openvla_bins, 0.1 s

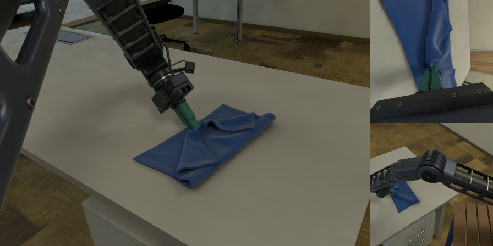R 21 8 767, 55 83 -7, 47 -38 -80, 4. Camera 441, -4 -85 -53

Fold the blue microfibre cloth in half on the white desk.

127 127 129 128 128 128 0
